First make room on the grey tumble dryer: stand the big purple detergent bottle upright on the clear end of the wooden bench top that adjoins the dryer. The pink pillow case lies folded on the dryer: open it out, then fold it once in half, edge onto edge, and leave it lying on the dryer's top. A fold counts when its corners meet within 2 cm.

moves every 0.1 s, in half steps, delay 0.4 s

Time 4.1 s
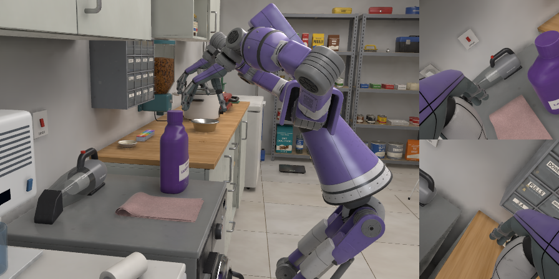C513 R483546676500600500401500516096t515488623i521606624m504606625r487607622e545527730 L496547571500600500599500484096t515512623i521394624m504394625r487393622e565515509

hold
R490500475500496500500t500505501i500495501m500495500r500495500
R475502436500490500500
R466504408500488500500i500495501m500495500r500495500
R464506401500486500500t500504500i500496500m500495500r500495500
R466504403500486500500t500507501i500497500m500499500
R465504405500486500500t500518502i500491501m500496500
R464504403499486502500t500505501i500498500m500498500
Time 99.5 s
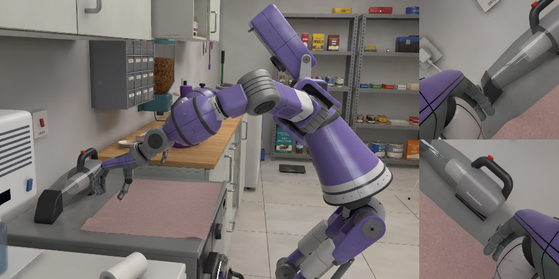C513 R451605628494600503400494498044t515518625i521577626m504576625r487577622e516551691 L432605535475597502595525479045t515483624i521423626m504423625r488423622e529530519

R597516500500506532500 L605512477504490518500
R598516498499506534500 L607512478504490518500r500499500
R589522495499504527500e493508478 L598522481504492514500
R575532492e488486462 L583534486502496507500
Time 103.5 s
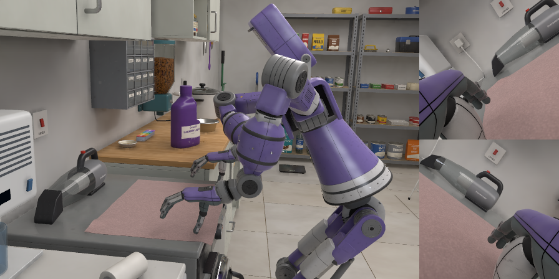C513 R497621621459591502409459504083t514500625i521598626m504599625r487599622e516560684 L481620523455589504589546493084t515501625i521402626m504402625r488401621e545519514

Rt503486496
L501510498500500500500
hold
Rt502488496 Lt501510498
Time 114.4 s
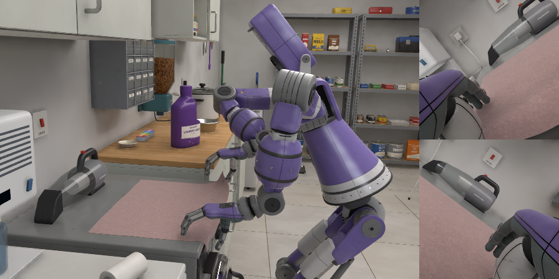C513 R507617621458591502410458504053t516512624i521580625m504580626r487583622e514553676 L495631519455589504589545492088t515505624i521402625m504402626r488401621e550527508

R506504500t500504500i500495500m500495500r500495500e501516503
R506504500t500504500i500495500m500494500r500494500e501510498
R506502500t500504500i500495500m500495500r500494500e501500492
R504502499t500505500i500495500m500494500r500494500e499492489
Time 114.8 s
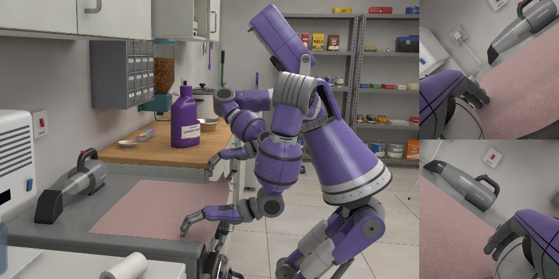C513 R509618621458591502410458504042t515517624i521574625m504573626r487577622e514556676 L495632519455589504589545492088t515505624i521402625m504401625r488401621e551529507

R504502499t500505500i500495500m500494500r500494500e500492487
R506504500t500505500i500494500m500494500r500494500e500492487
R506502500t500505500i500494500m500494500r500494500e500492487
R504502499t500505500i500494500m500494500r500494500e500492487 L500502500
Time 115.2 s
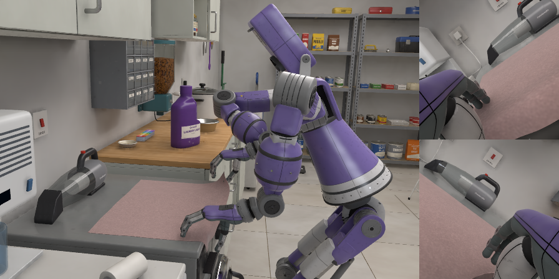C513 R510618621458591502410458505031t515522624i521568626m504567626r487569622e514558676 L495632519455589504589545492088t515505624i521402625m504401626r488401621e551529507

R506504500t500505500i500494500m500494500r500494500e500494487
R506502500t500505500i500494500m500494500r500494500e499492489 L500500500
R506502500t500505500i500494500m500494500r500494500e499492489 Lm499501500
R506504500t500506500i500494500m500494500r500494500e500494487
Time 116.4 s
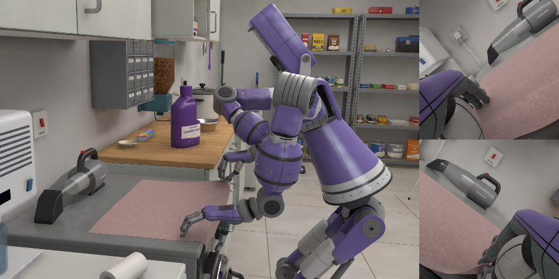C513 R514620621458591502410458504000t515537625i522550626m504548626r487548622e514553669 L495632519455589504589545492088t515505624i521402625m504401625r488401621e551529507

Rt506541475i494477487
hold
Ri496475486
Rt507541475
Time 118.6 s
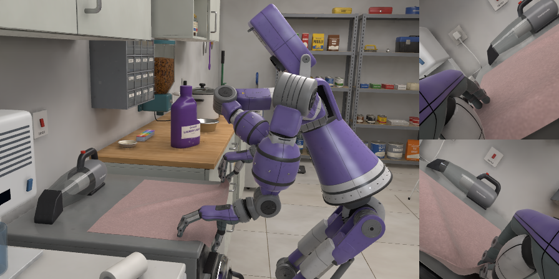C513 R514620621458591502410458504000t514541624i521548625m503547625r487547622e514553669 L493632519455589504589546493088t515505624i521402625m504402625r488401621e551529507

L497490501
L491486501
L489484502
L489482502
L491482501
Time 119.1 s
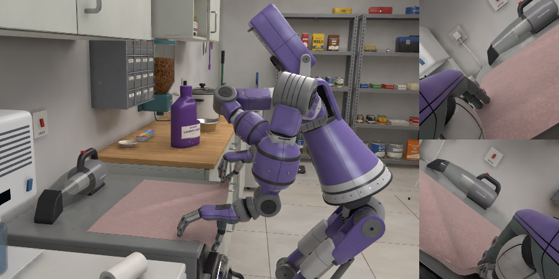C513 R514620621458591502410458504000t514541624i521548625m503547625r487547622e514553669 L493631519455589504589546492088t515505624i521402625m504401626r488401621e551529507

L496482501
L498478499
L498476499
L496478501
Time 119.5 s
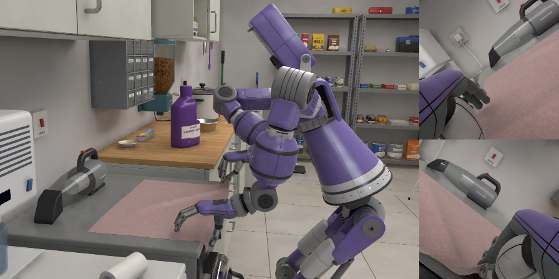C513 R514620621458591502410458504000t514541624i521548625m503547625r487547622e514553669 L491628520455589504589545492088t515505624i521402625m504402626r488401621e550526508

L493478502
L491478501
L491480501
L493480502
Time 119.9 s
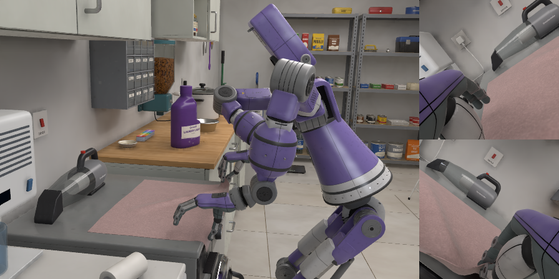C513 R514620621458591502410458504000t514541624i521548625m503547625r487547622e514553669 L490623520455589504589545493088t515505624i521402625m504402626r488401621e550521511

hold
L498496499
hold
L500500500
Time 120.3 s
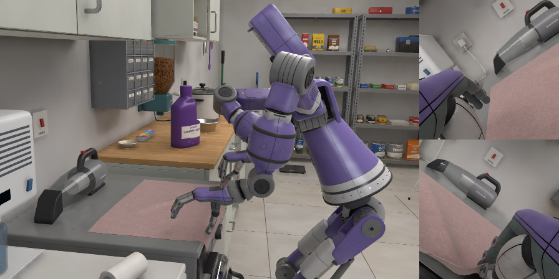C513 R514620621458591502410458504000t514541624i521548625m503547625r487547622e514553669 L489618520455589504589545493088t515505624i521402625m504402626r488401621e550517513

L504500499
L517504493
L530508487
L531520485
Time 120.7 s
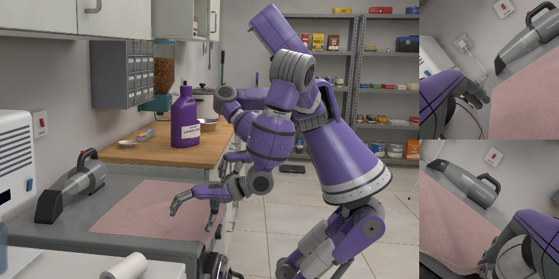C513 R514620621458591502410458504000t514541624i521548625m503547625r487547622e514553669 L488617520455589504589545493088t515505624i521402625m504402626r488401621e550515513

L524532485
L515540488
L507542492
L499540496
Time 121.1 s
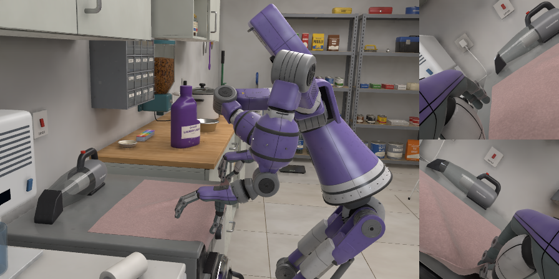C513 R514620621458591502410458504000t514541624i521548625m503547625r487547622e514553669 L493619518455589504589545492088t515505624i521402625m504402626r488401621e550516513

L496534499
L497524501
L497516501
hold
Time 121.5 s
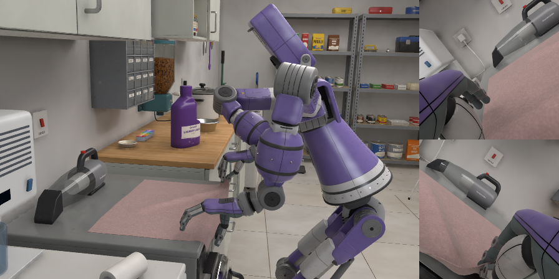C513 R514620621458591502410458504000t514541624i521548625m503547625r487547622e514553669 L495626516455589504589546493088t515505624i521402625m504402626r488401621e552523509

hold
Lm500500499
hold
hold
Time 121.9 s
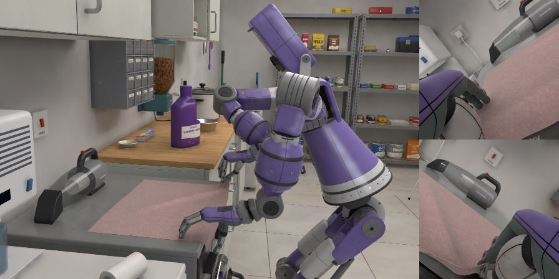C513 R514620621458591502410458504000t514541624i521548625m503547625r487547622e514553669 L494632516455589504589546492088t515505624i521402625m504401626r488401621e553529507

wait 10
L498502499
L494502500e493502502
L489502502
L484500503
hold
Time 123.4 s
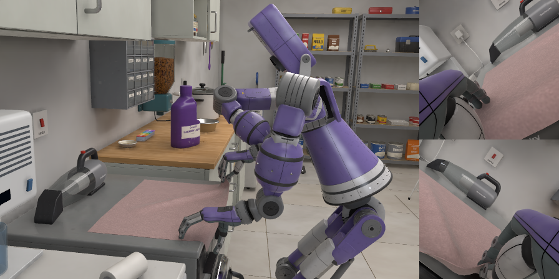C513 R514620621458591502410458504000t514541624i521548625m503547625r487547622e514553669 L494632516455589504589545492088t515505624i521402625m504401625r488401621e553529506

Li500501501
hold
hold
hold
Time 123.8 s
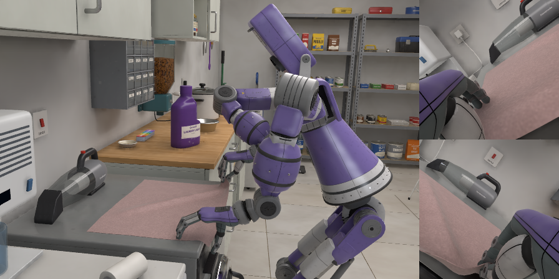C513 R514620621458591502410458504000t514541624i521548625m503547625r487547622e514553669 L493632516455589504589546493089t515505624i521401625m504401625r488401621e552530507

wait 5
L498498499i501501500
L498492499
L494488500
L491488501i500499500
L493488502
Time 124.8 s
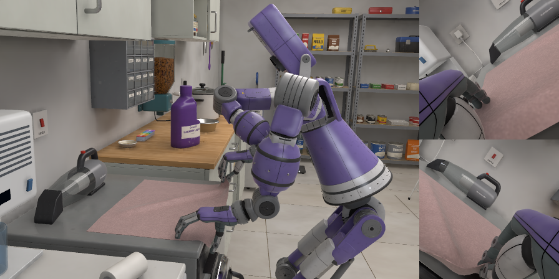C513 R514620621458591502410458504000t514541624i521548625m503547625r487547622e514553669 L492632517455589504589546493089t515505624i521401626m504401625r488401621e552530507

L496486501
L497484501
L497482501
L498482499
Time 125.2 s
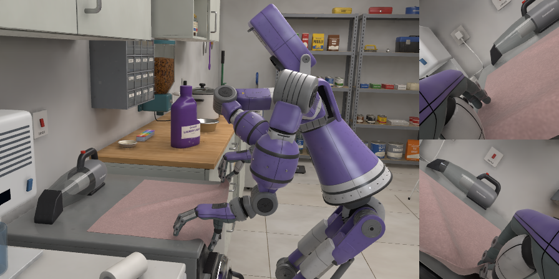C513 R514620621458591502410458504000t514541624i521548625m503547625r487547622e514553669 L491629517455589504589545493088t515505624i522402626m504401625r488401621e551528507

L498484499
L500490500
hold
L500500500
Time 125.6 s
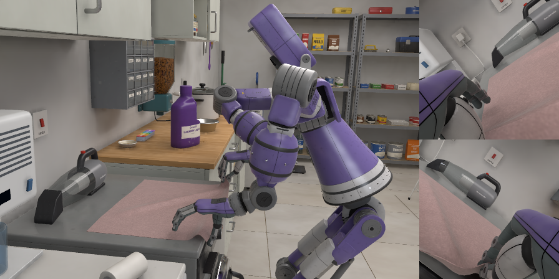C513 R514620621458591502410458504000t514541624i521548625m503547625r487547622e514553669 L490626517455589504589545492089t515505624i522401626m504401625r488401621e551524509

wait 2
L500494500
L500486500
L499482502
L497482501
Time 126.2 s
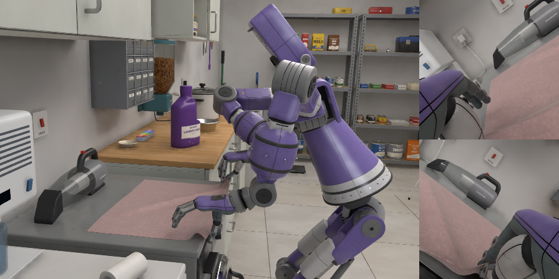C513 R514620621458591502410458504000t514541624i521548625m503547625r487547622e514553669 L490624517455589504589545492089t515505624i522401626m504401625r488401621e551522510

L496482501
L496484499
L498490499
hold
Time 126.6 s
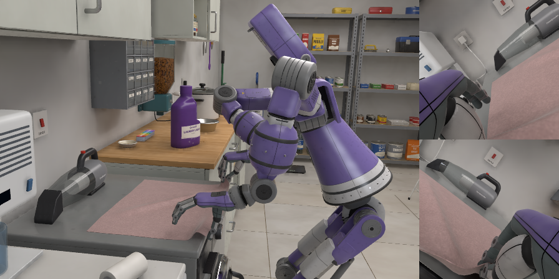C513 R514620621458591502410458504000t514541624i521548625m503547625r487547622e514553669 L490621517455589504589545492089t515505624i522401626m504401625r488401621e551520511

hold
hold
hold
hold
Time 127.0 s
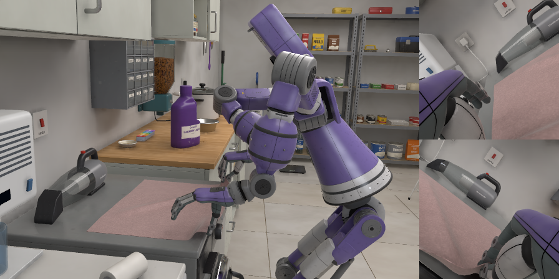C513 R514620621458591502410458504000t514541624i521548625m503547625r487547622e514553669 L489619517455589504589545492089t515505624i522401626m504401625r488401621e551517512

hold
L502500501t500493501i499504500m500505501r500505500
L504500499m500506501
L506500500t500494500m500506500r500505500
Lt500496500i500503500m500505500r500505500
L504498499t500497500i500503500m500505500r500505500
Lt500496500i500503500m500505500r500505500
L502498501t500496500i500503500m500505500r500505500
L502498501t500496500i500503500m500505500r500505500
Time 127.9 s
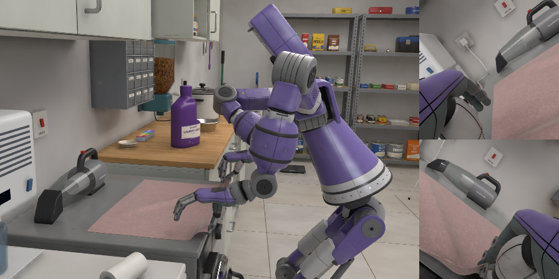C513 R514620621458591502410458504000t514541624i521548625m503547625r487547622e514553669 L490619517455589504589545493077t515499625i521405626m504407625r488406621e551517512

L504498499t500496500i500503500m500505500r500505500
L504498499t500496500i500503500m500505500r500505500
L504498499t500496500i500503500m500505500r500505500
L504498499t500496500i500504500m500505500r500505500
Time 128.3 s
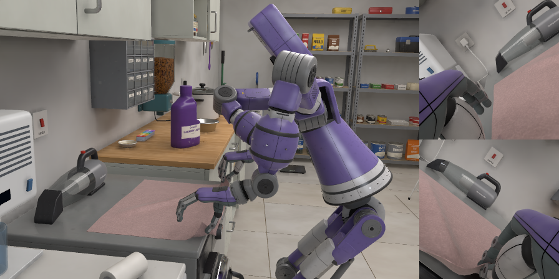C513 R514620621458591502410458504000t514541624i521548625m503547625r487547622e514553669 L491618517455589504589545493067t515494625i521410626m504414625r488413621e551516513

L504498501t500496500m500505500r500505500
L504500501t500496500i500504500m500505500r500505500
L504502499t500496500i500504500m500505500r500505500
L506502500t500496500i500504500m500505500r500505500
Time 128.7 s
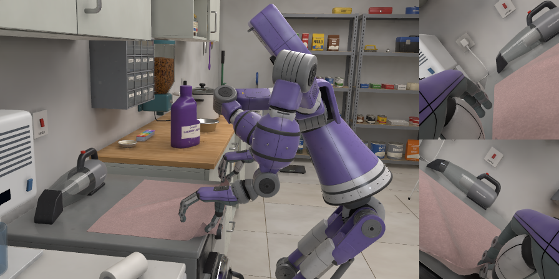C513 R514620621458591502410458504000t514541624i521548625m503547625r487547622e514553669 L492618517455589504589545492059t515490625i521413626m504419625r488419621e551516513

L506502500t500496500i500504500m500505500r500505500
L504502499t500496500i500505500m500505500r500505500
L504504499t500496500i500505500m500505500r500505500
L507504498t500495500i500506500m500505500r500505500
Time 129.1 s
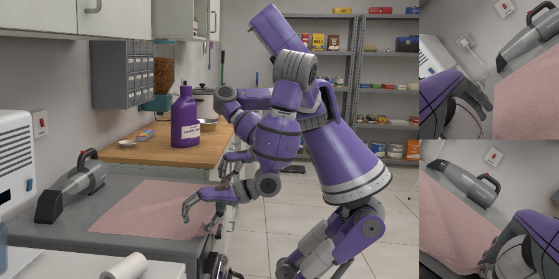C513 R514620621458591502410458504000t514541624i521548625m503547625r487547622e514553669 L493618517455589504589545492047t515484625i521418626m504426625r488426621e551515513

L507504498t500495500i501506500m500505500r500505500
L506502500t500495500i501506500m500505500r500505500
L506502500t500495500i500506500m500505500r500505500
L504504499t499495500i500506500m500505500r500505500
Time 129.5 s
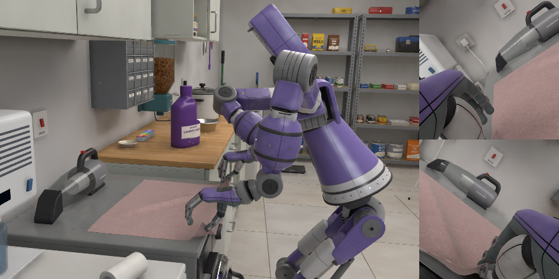C513 R514620621458591502410458504000t514541624i521548625m503547625r487547622e514553669 L494618517455589504589545492038t515480625i520423626m504432625r488431621e551516513

L504504499t499495500i500506500m500505500r500505500
L504502499t500495500i500507500m500505500r500505500
L506502500t500495500i500507500m500506500r500505500
L506502500t500494500i500507500m499506500r500505500
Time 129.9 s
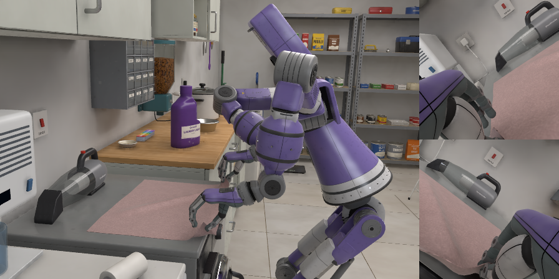C513 R514620621458591502410458504000t514541624i521548625m503547625r487547622e514553669 L495619517455589504589545493024t516474625i521432626m504439626r488438621e552516512

L506504500t500494500i500507500m499506500r500505500
L504504499t500494500i500507500m500506500r500505500
L504502499t500494499i500507499m500506499r500505500
L504502499t500494499i500508498r500505500
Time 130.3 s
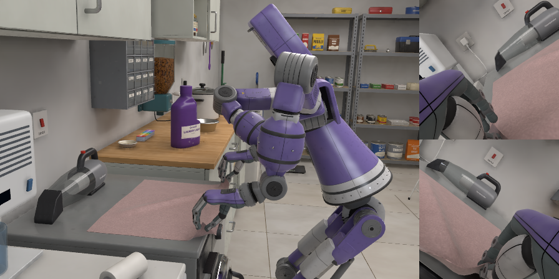C513 R514620621458591502410458504000t514541624i521548625m503547625r487547622e514553669 L496620517455589504589545493010t515468625i521440626m504445626r488444622e552516512

Lt500494500
Lt500495500
Lt502482493i498511496m501505498
Lt504467483i497520491m502509495
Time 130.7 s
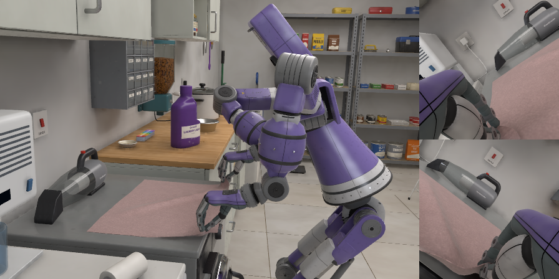C513 R514620621458591502410458504000t514541624i521548625m503547625r487547622e514553669 L497620516455589504589545493000t515462625i521447626m504452626r488450622e552517512

Lt507457473i497527486m502512492
Lt507462476
Lt507465478i497525486m503511493
Lt507466478
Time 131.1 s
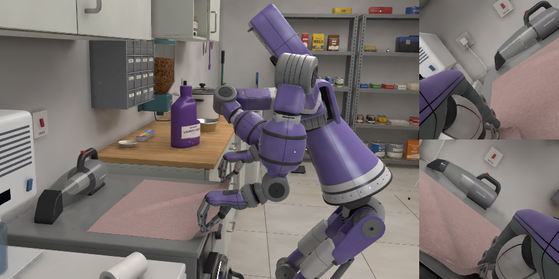C513 R514620621458591502410458504000t514541624i521548625m503547625r487547622e514553669 L498620516455589504589545492000t514458624i521449626m504454625r488453622e552517512

Lt502504501i500501499m501496500r500496500
Lt502503501
Lt502494498i499507497m501500499
Lt506466480i497524488m501509495
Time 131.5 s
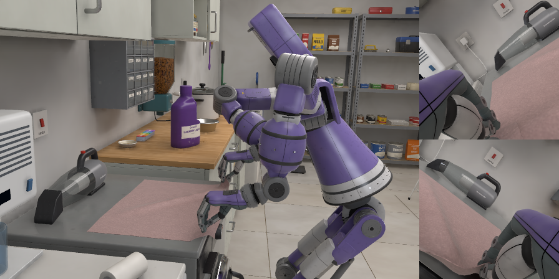C513 R514620621458591502410458504000t514541624i521548625m503547625r487547622e514553669 L498620516455589504589545493000t514452622i521450625m503454625r488453622e552517512

Lt504474486i497520491m500507496
Lt503484492i498514494m500504498
Lt501496497i499507497m499501499
Lt501504500i500502499m500498501
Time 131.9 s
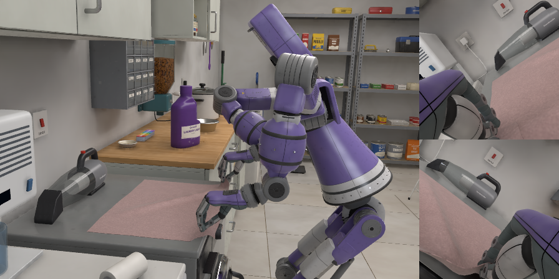C513 R514620621458591502410458504000t514541624i521548625m503547625r487547622e514553669 L498620516455589504589545493000t515453623i522448626m504452625r488449622e552517512

Lt500504500i500502500
Lt500503500i500502500
L497494501499502497500t500505500i501500500m499496501r499498500
L492484506498508495500t499516502i500488502m499486502r499487501
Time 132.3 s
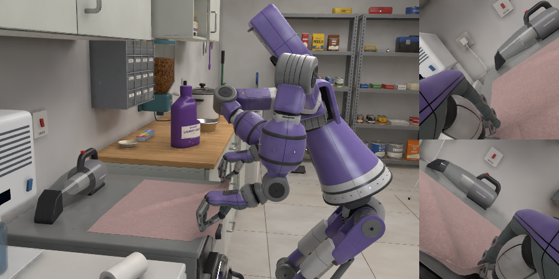C513 R514620621458591502410458504000t514541624i521548625m503547625r487547622e514553669 L498620516455589504589545493000t514452622i522448626m503452624r488449622e552517512

L487478508495514490500t499528502i501472503m498473503r500476501e483468526
L487486506493520485500t500530501i501467501m500476500r500474500e478470528
L488496504491524482500t501520500i499478499m501485499r501484499e476476526
L490500503492526480500i498488497m502490498r500490499
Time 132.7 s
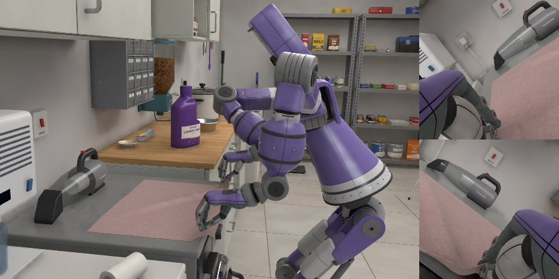C513 R514620621458591502410458504000t514541624i521548625m503547625r487547622e514553669 L497619517456590504589544491000t514458622i523449626m503448625r487448622e552516512

L491498501492526480500i498497497m501494499
L491498501490526480500
L490500503491526478500t500500501i500501499r500499500
L490500505492526480500e476492521
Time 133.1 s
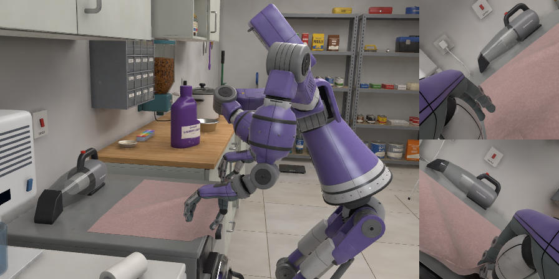C513 R514620621458591502410458504000t514541624i521548625m503547625r487547622e514553669 L495617518467594505591533474052t514488624i523419628m503423626r487421622e548510517

L490498505492526480500t501499501i500501500m501501500e481496517
L490498505492526480500e479498518
L490500505492526480500t501499500e473500522
L490500505491526482500e470500526
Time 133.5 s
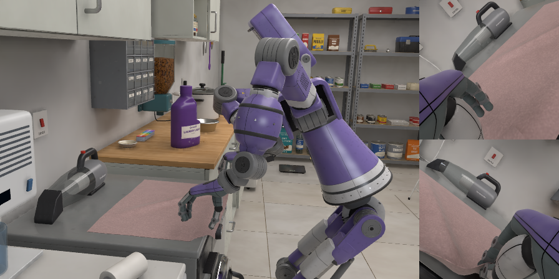C513 R514620621458591502410458504000t514541624i521548625m503547625r487547622e514553669 L494617519483599503588517455057t514490624i521417625m503418625r487418622e542507523

L492506504493522483500e473506516
L495518502496514488500e486514497
L497528501496508494500e500520483
L500528500e505520479
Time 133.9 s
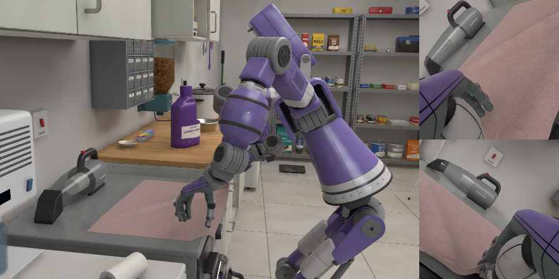C513 R514620621458591502410458504000t514541624i521548625m503547625r487547622e514553669 L492617519498600499578501438055t515489625i521418625m504418625r487418622e537507528

L500518500500500500500e506514483
L500508500
hold
hold
